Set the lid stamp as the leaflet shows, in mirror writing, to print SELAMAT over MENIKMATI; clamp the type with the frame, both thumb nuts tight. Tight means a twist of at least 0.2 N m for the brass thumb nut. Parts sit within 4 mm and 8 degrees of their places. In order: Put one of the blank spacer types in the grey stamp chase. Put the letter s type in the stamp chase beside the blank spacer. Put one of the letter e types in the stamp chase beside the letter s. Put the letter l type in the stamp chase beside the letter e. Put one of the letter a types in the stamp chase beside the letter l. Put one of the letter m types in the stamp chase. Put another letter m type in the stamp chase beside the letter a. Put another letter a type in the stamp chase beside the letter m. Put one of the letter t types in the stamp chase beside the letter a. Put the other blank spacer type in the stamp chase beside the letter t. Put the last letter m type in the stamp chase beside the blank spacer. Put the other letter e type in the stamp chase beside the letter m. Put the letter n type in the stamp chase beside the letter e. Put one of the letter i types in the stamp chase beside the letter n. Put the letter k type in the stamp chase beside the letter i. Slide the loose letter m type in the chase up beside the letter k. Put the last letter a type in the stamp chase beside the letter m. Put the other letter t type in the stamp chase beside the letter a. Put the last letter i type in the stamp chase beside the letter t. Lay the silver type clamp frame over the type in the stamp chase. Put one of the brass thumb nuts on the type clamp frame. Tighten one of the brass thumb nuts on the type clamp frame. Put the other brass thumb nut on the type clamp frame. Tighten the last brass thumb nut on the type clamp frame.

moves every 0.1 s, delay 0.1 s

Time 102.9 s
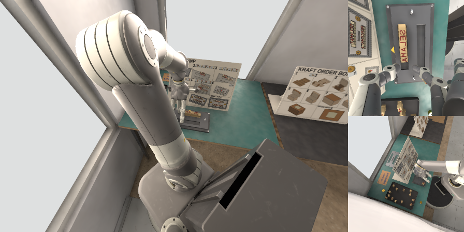C554 R504648373514599492479495402028t500473676i530623658m500525679r470624658e473529298 E458554

R450500504499466502500e474507483
R449500503499454503500r500501499e499497483
R456500503499449504500e521489488
R463500504498449504500e528488495
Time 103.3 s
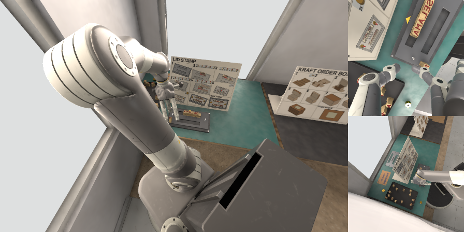C554 R485649375513599499538494408028t500473676i530624657m500525679r470623659e471529291 E458554

R467500504498448503500
R470500504498448502500
R472499504497449502500
R474499505496448502500
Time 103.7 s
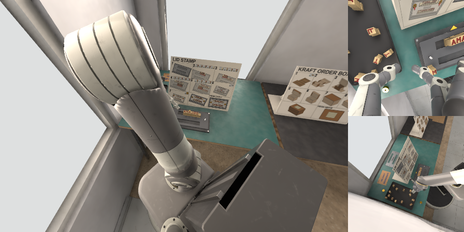C554 R471648377509600504593493464028t500473676i530624657m500525679r470623659e479526292 E458554

R475500505496448501500
R473500507497450500500
R468500510497452500500
R471500516498461500500
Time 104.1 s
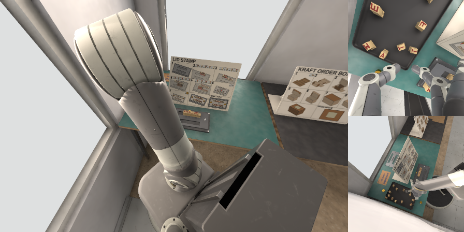C554 R457648381506600504588493547028t500473676i530624657m500525679r470623659e477527297 E458554

R483502524499480500500
R496504526500495500500
R505506519
R508506509
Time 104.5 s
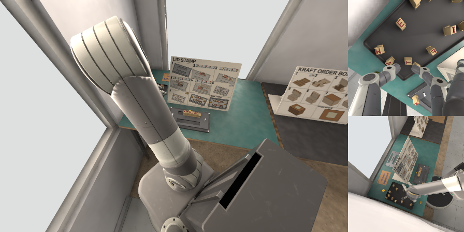C554 R455650389506600504582493557028t500473676i530624657m500525679r470623659e471531303 E458554

R505503503
hold
hold
hold
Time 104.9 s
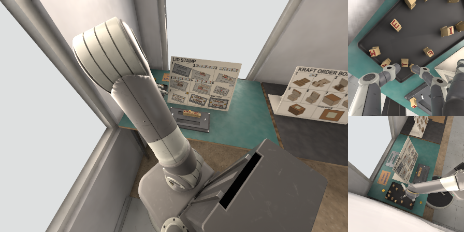C554 R456651390506600504582493556028t500473676i530624657m500525679r470623659e471531304 E458554

hold
R500505499
R500510498
R500514498
R500514499
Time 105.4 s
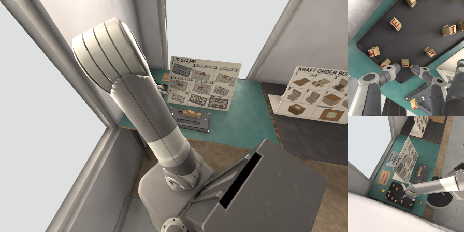C554 R456655390506600504583493556028t500473676i530624657m500525679r470623659e469532305 E458554

R500512500
R500509500
hold
R500501500
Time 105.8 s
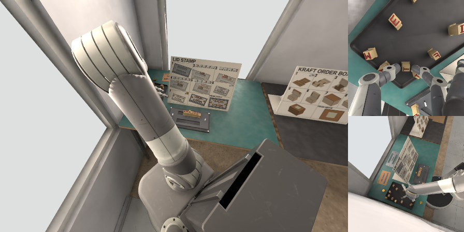C554 R456659389506600504582493556028t500473676i530624657m500525679r470623659e468534307 E458554

hold
hold
Rt500504500m500494499
R500500500t500505500
Rt500505500m500494500
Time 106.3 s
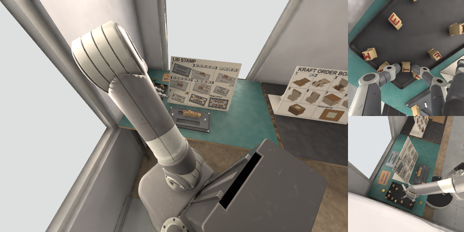C554 R456659390506600504583493556022t500476676i530624657m500521678r470623659e468534307 E458554

Rt500505500m500495500
R500499500t500505500m500495500
R500497500t500502500m500497499
R501490500t500504498i500497503m500491496r500499500
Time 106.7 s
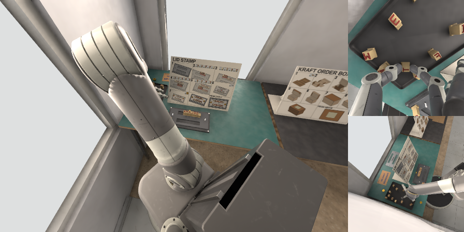C554 R456659389506600504583493556017t500479676i530624657m500519679r470623659e468533307 E458554

R501483500t500508497i500493506m500486494r500495504
R501476500t500509496i500493506m500485494r500492507
R502474499499503500500t500510496i500492506r500493505
R508481497500511500500i500492506r500495504
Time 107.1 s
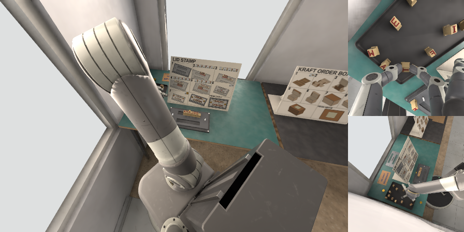C554 R457650389506600504583493556015t500479676i530618663m500517678r470615666e472531303 E458554

R515490496500520499500i500492506r500495503
R523497493500530498500i500492505r500493504
R531500492500539498500i500492505r500495503
R537500490500546498500r500493504
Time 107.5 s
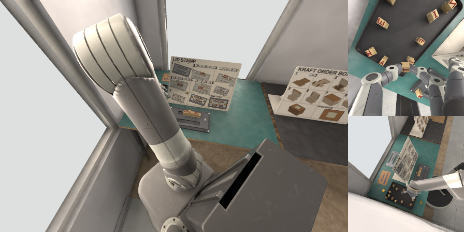C554 R467646387509600501599491513015t500479676i530607670m500517678r470606671e474529300 E458554

R539500489499549497500i500493504r500493504
R539500489499550497500
R539500489498550497500
R540500489498551497500i500497501r500497501
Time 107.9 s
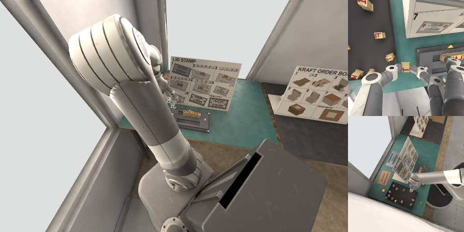C554 R484646381510599492579488441015t500479676i530601674m500517678r470600674e472530300 E458554

R541501490498551498500
R540501489497549499500i500497501r500498501
R538500490497547499500i500496502r500497501e494508517
R532501492497539499500
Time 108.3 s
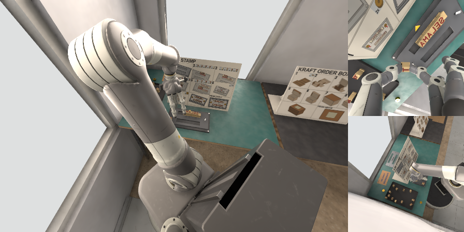C554 R502646377502599484516484403015t500479676i530597675m500517678r470597675e468533306 E458554

R525503493498530499500
R516510495499520499500
R509516497499510499500
R504517499499504500500
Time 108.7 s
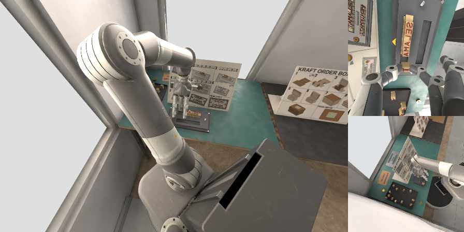C554 R509649375497598482483482403015t500479676i530595677m500517678r470595676e466537313 E458554

R501514500500501500500
R501507500
hold
R500500500
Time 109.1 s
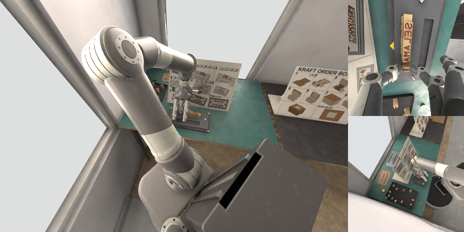C554 R510654375497598482481481404015t500479676i530595677m500517678r470595676e465538315 E458554

hold
hold
R500501499501500501500
R499503499501500502500
R500503500500500502500
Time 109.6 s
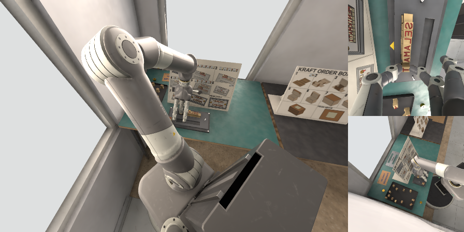C554 R510655374495598482482482403015t500479676i530595677m500517678r470595676e465538315 E458554

R501503501500500501500
R502504499503500500500
R502504497506500499500
R502502497507501498500
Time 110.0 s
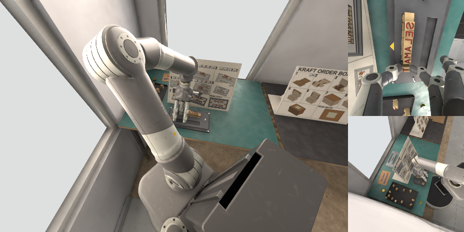C554 R510657374495599487482486403015t500479676i530595677m500517678r470595676e466537314 E458554

R502502497507500499500
R502502497505500499500
R503501498503500499500
hold
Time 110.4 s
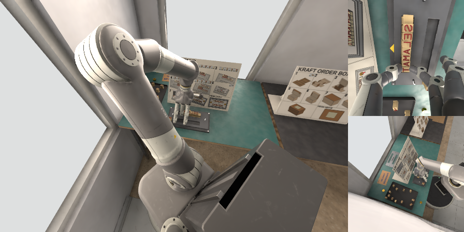C554 R512657373497600495482494402015t500479675i530595677m500517678r470595676e466535309 E458554

hold
hold
hold
Rt500505499m500493498
R500501500t500499500m500499500
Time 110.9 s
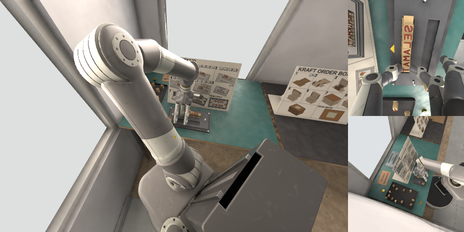C554 R511657373497600494482494402015t500479676i530595677m500518678r470595676e466535309 E458554

Rt500498500m500501500
R500499500t500497500m500503500
Rt500496500m500504500
R500497500
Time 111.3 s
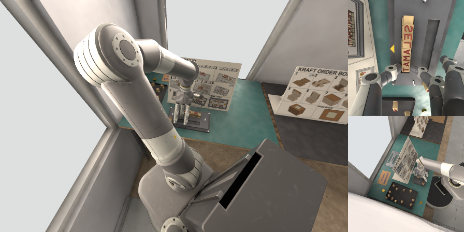C554 R511657373497600494482494402021t500476676i530595677m500520678r470595676e466535309 E458554

R500491500i500510495m500503500r500510495
R499485500i500517491m500503500r500517491e506494490
R496481502t500499500i500522486r500517490
R492481506500499500500i500519487r500516489
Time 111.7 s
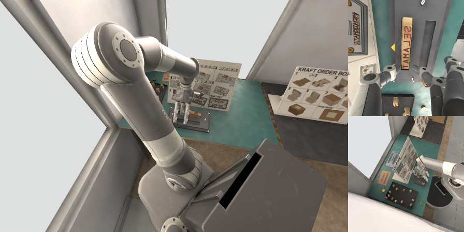C554 R510650374497600495482494402027t500474676i530613666m500524678r470611668e468533305 E458554

R483488512501498501500r500514489
R472496518502497501500i500508493r500511492
R461500526503496501500r500507495
R452501532504495502500i500503497
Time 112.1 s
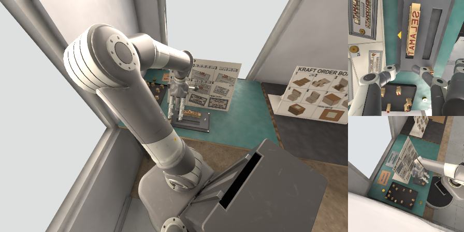C554 R499648381496600497486497401028t500474676i530623659m500525678r470624658e464535304 E458554

R448500534505494502500e486509506
R448500535505494502500e486510507
R447500536505494503500
R446500536505494503500r500500499
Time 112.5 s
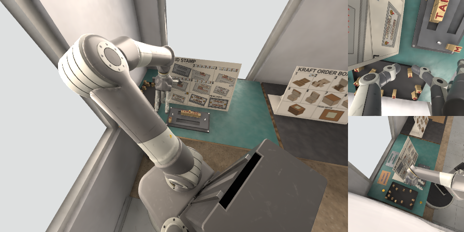C554 R476649397493600503495502400028t500474676i530624657m500525678r470624657e456540307 E458554

R446499536505494503500
R446500536505494504500r500501499
R448500536505494504500
R451500534505495503500r500503497
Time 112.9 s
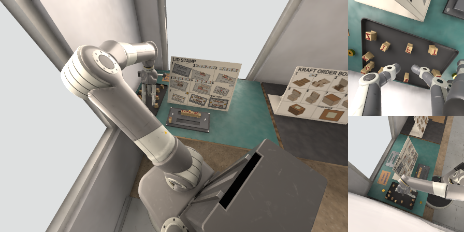C554 R449648414488599508505509401028t500474676i530624657m500525678r470622660e449549314 E458554

R458501529505495503500r500504496
R466503523504496503500
R479505515503498502500
R489506508502499502500
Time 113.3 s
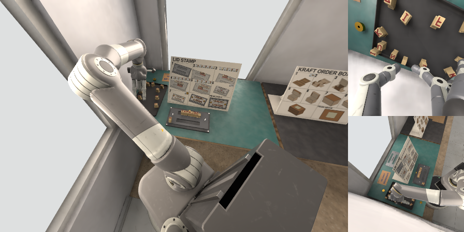C554 R436650422486598511509513401028t500474676i530624657m500525678r470621660e444556319 E458554

R496503504
hold
hold
hold
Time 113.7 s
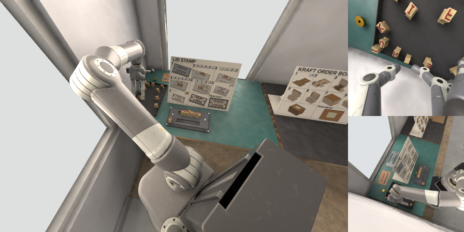C554 R435651424485598512509514401028t500474676i530624657m500525678r470621660e444556320 E458554

hold
R500497500500495501500t500498500m500502500
R501494501499489502500
R502494503497480503500t500498500
R502496504495472505500
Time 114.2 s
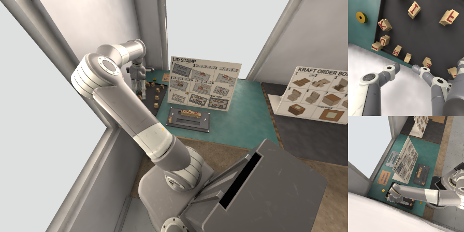C554 R435649424481598509521513403030t500472676i530624657m500526678r470621660e449555324 E458554

R501500504493470505500
R501502504494472504500
R500506503496480503500
R500506501497489503500
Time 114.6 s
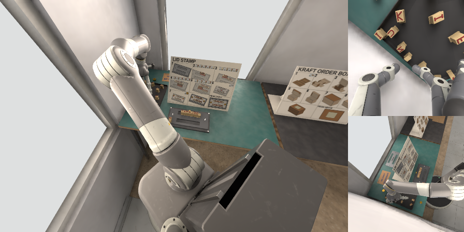C554 R436650425476597491559508420032t500472676i530624657m500526678r470621660e457558336 E458554

R500504500498495502500
hold
hold
hold
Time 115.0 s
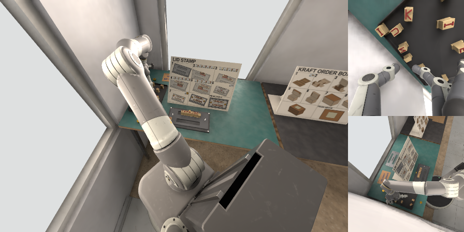C554 R435651425474596487565507424032t500472676i530624657m500526678r470621660e458559338 E458554

hold
R500502501496500501500
R500503501492499503500
R500505502491498504500
R500505501491498504500
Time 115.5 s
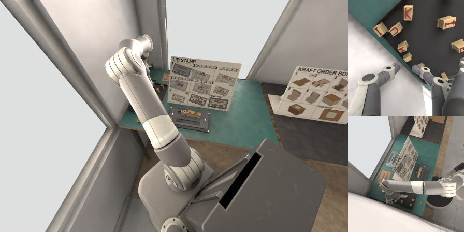C554 R435652425472594480565503424032t500472676i530624657m500526678r470621660e460564344 E458554

R500507500
R500511501498500501500
R499514499
R500516500
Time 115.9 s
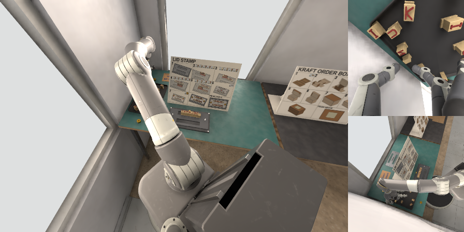C554 R435656425470591473566500425032t500472676i530624657m500526678r470621660e462568349 E458554

R501514500
R500509500
R500504500
hold
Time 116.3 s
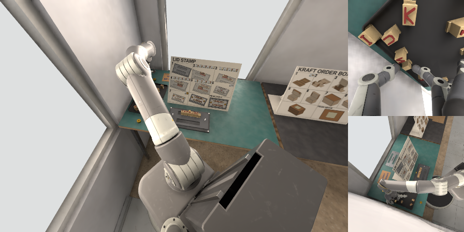C554 R435661425470591473566500425031t500472676i530624657m500526678r470621660e461570349 E458554

hold
R500501500t500504500m500495500r500504497
Rt500505500
Rt500505500m500495500
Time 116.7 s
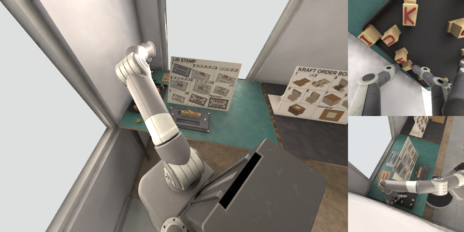C554 R435661425469591473566500425025t500474676i530624657m500523678r470624658e461570349 E458554

Rt500505500m500494500
R500500500t500505500m500494500
R500498500t500505500m500494500
R501491500t500506500m500494500
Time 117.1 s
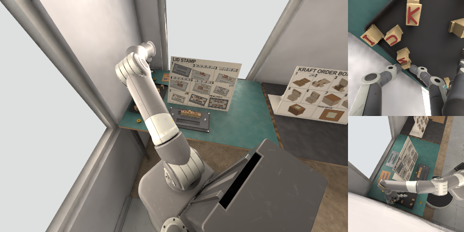C554 R435661425470591473566500425016t500477676i530624657m500517678r470625657e461570349 E458554

R501483499t500506500m500494500
R501475498t500506500m500494500
R502473496500498500500t500506500m500494500
R508481488500495500500t500506500m500495500
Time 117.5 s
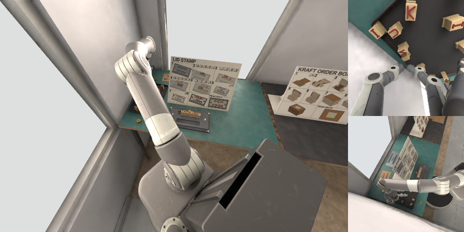C554 R436651425470592473567500426003t500484676i530624657m500510679r470625657e463565347 E458554

R516492477500491500500t500506500
R524497466499486500500t500503499
R533499458499482499500t500504498i500499501m500492497r500498502
R540500453500479499500t500508496i500494505m500487494r500493506
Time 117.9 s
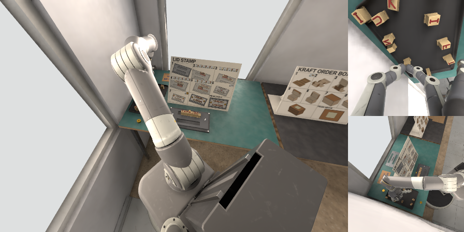C554 R447649411476592468580500440000t500488676i530624657m500508679r470625657e465554339 E458554

R544499450499477499500t500510496i500493506m500483492
R547499451499477499500t500510496i500492506r500493506
R549500454499477499500i500492506m500485493r500492506
R550500456499477499500i500492506r500492506
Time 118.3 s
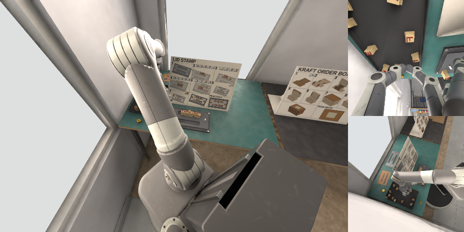C554 R470649387489592462597501474000t500489676i530614665m500507678r470615665e473541327 E458554

R552500458499476498500i500492505r500492506
R554499460499476498500i500492505r500492505
R556499462499477499500i500492505r500494504
R557500465499478499500i500492505r500497502
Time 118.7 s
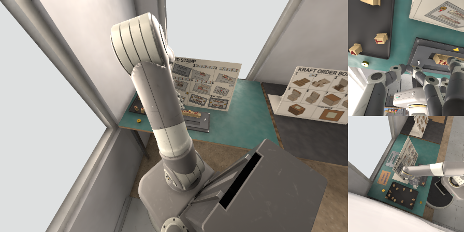C554 R491649372501592461600501505000t500489676i530606670m500507678r470606671e483531316 E458554

R559500467499477498500i500492505r500497502
R560500469499477498500i500492504r500498501
R561500471499478499500r500499500
R562499474499478499500
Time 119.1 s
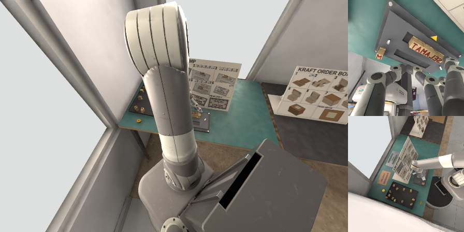C554 R521649357516592464591500542000t500489676i530596676m500507678r470604672e494525306 E458554

R560499476500479498500i500498501r500498501
R553500481500482498500r500496502
R543502486500486499500r500495502
R529509492500491499500i500499500
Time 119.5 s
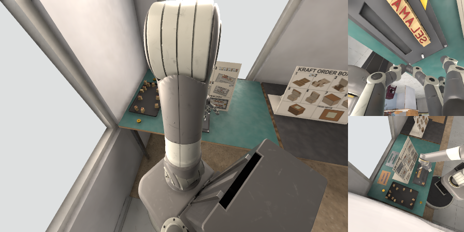C554 R541649350524592469579500562000t500489676i530595676m500507678r470600674e503523298 E458554

R516515495500495498500r500496502
R507516498500497498500r500495502
R503514499
R501508500
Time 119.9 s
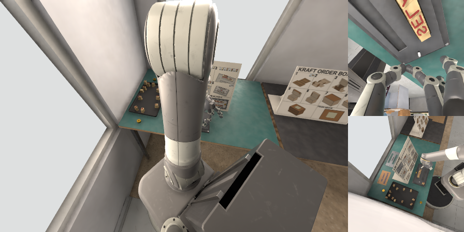C554 R545656348527592470575499566000t500489676i530594676m500507678r470595676e501524302 E458554

R500502501500500500500
hold
R500500500
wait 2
R500492500t500509496i500501500r500501500
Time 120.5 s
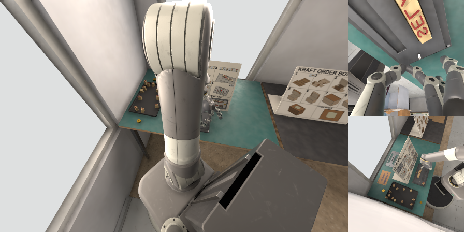C554 R545656348527592470575499566000t500489676i530594676m500507678r470594676e500524303 E458554

R499485500t500503498i500508496m500493496r500508496
R495482502500502500500t500491500i500517491m500508499r500517491
R488484505501505500500t500484500i500522487m500519500r500522487
R477491509501509501500t500484501i500520487m500519501r500520487
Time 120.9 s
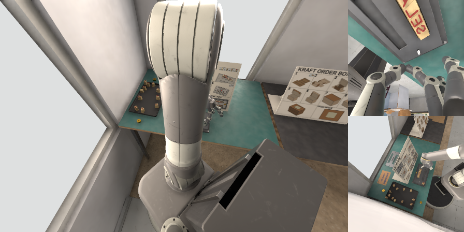C554 R542649349526592470578498563007t500483675i530610669m500513677r470609669e503523297 E458554

R465497514501512501500i500515488m500514501r500515488
R454500521502517501500t500494500
R446500525503520501500
R443500528504522501500
